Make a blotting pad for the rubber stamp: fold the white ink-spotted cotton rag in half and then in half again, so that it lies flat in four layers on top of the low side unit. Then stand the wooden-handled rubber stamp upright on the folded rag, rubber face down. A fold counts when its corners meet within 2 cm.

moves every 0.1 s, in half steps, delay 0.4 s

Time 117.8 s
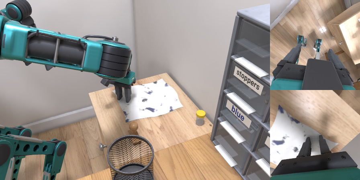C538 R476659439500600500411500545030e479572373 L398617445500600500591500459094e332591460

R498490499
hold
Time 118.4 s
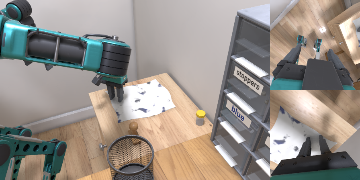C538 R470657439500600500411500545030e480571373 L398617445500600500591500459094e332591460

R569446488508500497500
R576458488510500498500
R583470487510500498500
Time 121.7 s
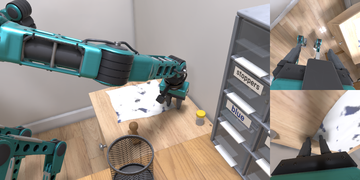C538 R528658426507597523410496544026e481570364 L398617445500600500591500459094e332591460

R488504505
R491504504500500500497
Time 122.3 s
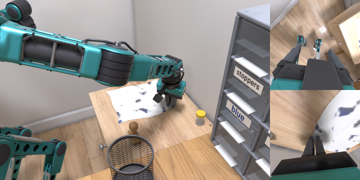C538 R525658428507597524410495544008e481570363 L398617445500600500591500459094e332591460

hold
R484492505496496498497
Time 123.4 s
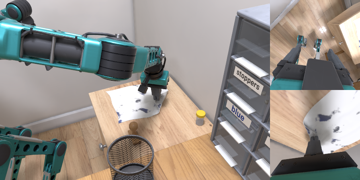C538 R511653432510598517406504533002e483565362 L398617445500600500591500459094e332591460

R425502502492466503500
R433502495493466501500e499498511
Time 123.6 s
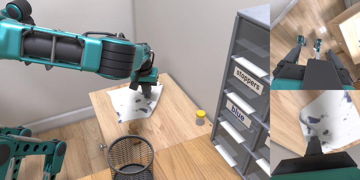C538 R500652436510599513402507520002e483565363 L398617445500600500591500459094e332591460

R439502487493466501500
R445500480493464501500
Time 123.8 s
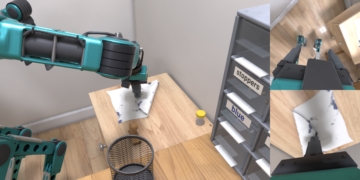C538 R490652437507599511401507508002e483566365 L398617445500600500591500459094e332591460

R455500474493464501500
R464498470495466502500
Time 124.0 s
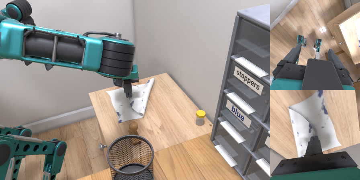C538 R483652438505599509400506499002e482567366 L398617445500600500591500459094e332591460

R471498469495466502500
R480496469495466502500
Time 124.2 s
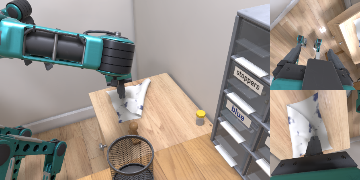C538 R475652436504600507402505482002e482566367 L398617445500600500591500459094e332591460

R488494471496466503500
R495494470497464501500
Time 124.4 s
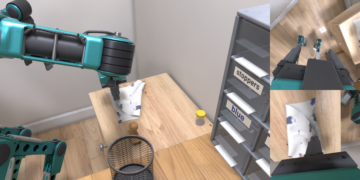C538 R470652434503600505404505471002e483566366 L398617445500600500591500459094e332591460

R504494471497464501500
R514492469497466501500
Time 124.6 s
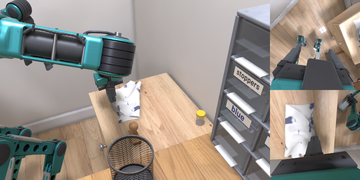C538 R466652430502600503410503456002e483565364 L398617445500600500591500459094e332591460

R521490468497466501500
R527494465498466499500
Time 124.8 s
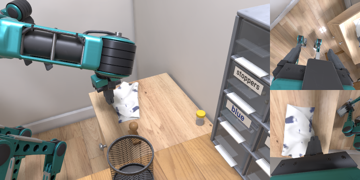C538 R464651427501600502417502444002e483564362 L398617445500600500591500459094e332591460

R532502456500466500500
R530508450500470500500
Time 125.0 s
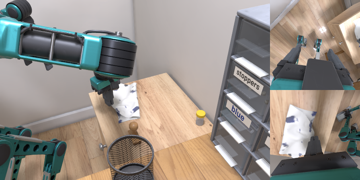C538 R465651423501600501426501433002e484563360 L398617445500600500591500459094e332591460

R519506467500482500500
hold
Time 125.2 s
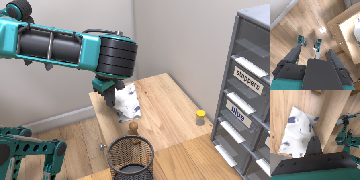C538 R466650421500600500433501426002e484561356 L398617445500600500591500459094e332591460

hold
hold
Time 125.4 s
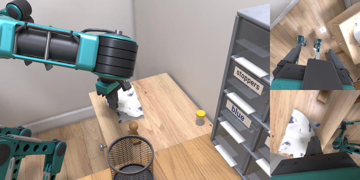C538 R470650415500600500446500416002e484559352 L398617445500600500591500459094e332591460

hold
R504516500500496500500
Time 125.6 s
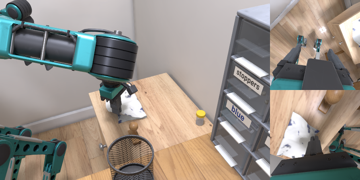C538 R473650411500600501452501412002e484557349 L398617445500600500591500459094e332591460

R506530501500494500500
R506534501500496500500
R507530499500498500520
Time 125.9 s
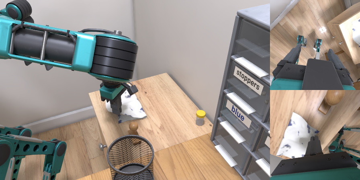C538 R473650411500600500453500412002e484557349 L398617445500600500591500459094e332591460

R504518500
hold
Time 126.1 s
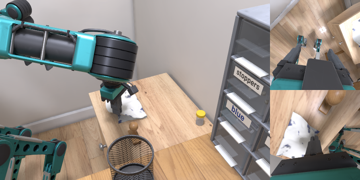C538 R473652411500600500454500411002e484558349 L398617445500600500591500459094e332591460

R500500500
hold
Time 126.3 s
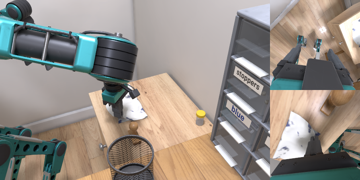C538 R474656411500600500455500411002e484560351 L398617445500600500591500459094e332591460

hold
hold
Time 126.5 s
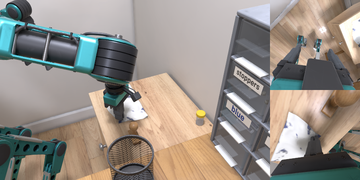C538 R474658411500600500455500410004e484560351 L398617445500600500591500459094e332591460

hold
R498500499
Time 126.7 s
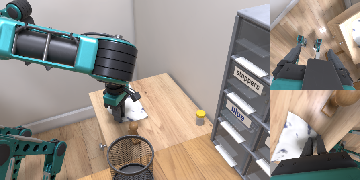C538 R474658411500600500455500410022e484561351 L398617445500600500591500459094e332591460

R494500490
R490500479
R489498474
R490500475
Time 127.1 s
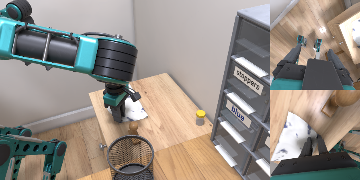C538 R474658411500600500455500410022e484560351 L398617445500600500591500459094e332591460

R491504482
R495504488
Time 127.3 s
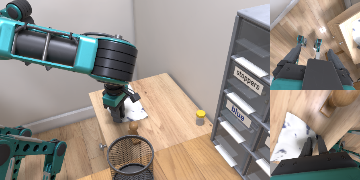C538 R474658409500600500455500410022e484560351 L398617445500600500591500459094e332591460

R497502494
hold
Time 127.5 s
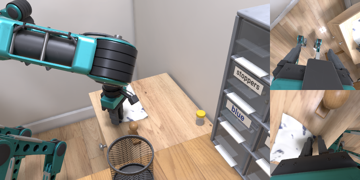C538 R473658407500600500455500411022e484559348 L398617445500600500591500459094e332591460

hold
hold
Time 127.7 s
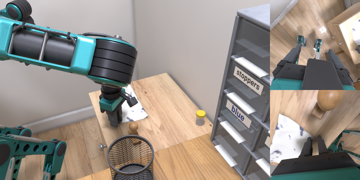C538 R472658405500600500455500410022e484559347 L398617445500600500591500459094e332591460

R502474501500500500505
R502448505500498500506
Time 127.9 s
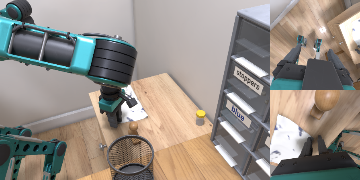C538 R471658404500600500455500411022e484559347 L398617445500600500591500459094e332591460

R500444527500486500500
R501454550500474500500
R503466564500466500500e507502544
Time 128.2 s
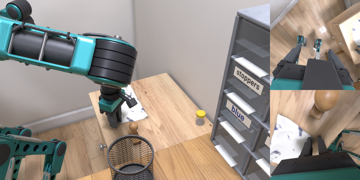C538 R471658404500600500455500411022e484559347 L398617445500600500591500459094e332591460

R504476570500464500500
R502486575500464500500
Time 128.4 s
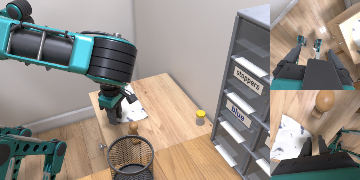C538 R471652405500600500456500410028e484556345 L398617445500600500591500459094e332591460

R498496578498464499505
R497498584498464499500
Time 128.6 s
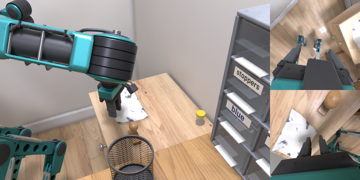C538 R472647410500600500465501406028e484556347 L398617445500600500591500459094e332591460

R497500589498464499500
R494500589496464498497
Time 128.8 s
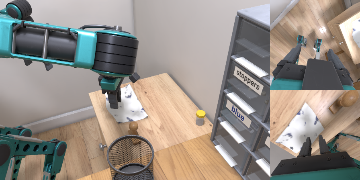C538 R472644418500600501478501402028e485557353 L398617445500600500591500459094e332591460

R492500590496466498500
R492498586496470500500
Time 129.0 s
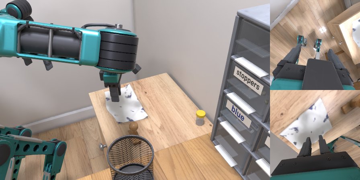C538 R472644426500600500492500400028e485559361 L398617445500600500591500459094e332591460

R493500575496474500500
R495500545498484499500
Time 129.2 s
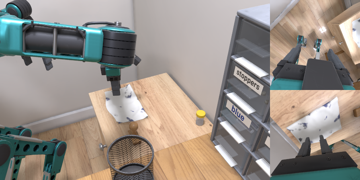C538 R472644436500600499506499400033e483561370 L398617445500600500591500459094e332591460

hold
hold
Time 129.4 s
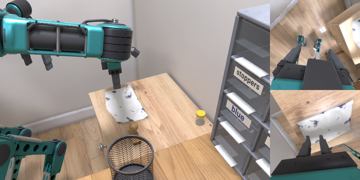C538 R471644446501600497520497402030e481563380 L398617445500600500591500459094e332591460

hold
R500500500
